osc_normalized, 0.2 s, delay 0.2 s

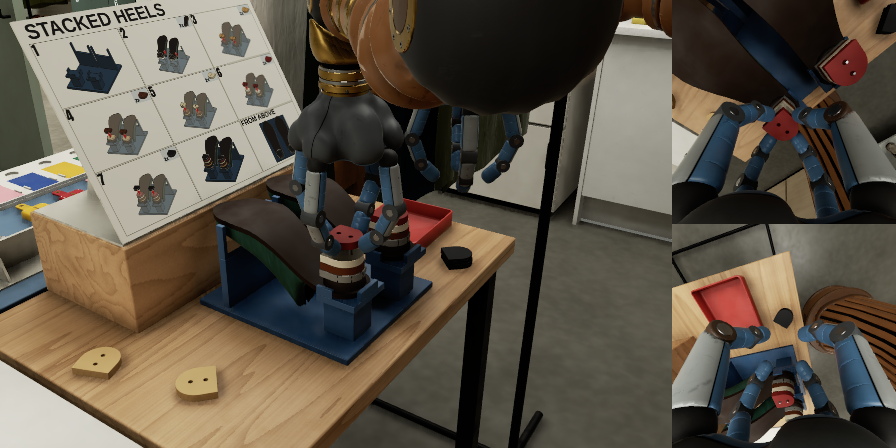R 362 -405 159, 0 0 -100, -43 90 0, 61, tips 0 -40 179, 40 0 179, 0 40 179, -40 0 179. L 419 -153 153, 0 0 -100, -8 -100 0, 40, tips 0 30 179, 31 0 179, 0 -30 179, -29 0 178. Camera 59 504 529, 45 -78 -44, -87 -49 -1

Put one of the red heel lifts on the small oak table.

[0.000, 0.000, 0.000, 0.000, 0.000, 0.000, 0.38, 0.000, 0.000, 0.000, 0.000, 0.000, 0.000, 0.000, 0.000, 0.000, 0.000, 0.000, 0.000, 0.001, -0.002, 0.012, 0.000, 0.000, 0.000, 0.75, 0.000, 0.000, 0.000, 0.000, 0.000, 0.000, 0.000, 0.000, 0.000, 0.000, 0.000, 0.000]
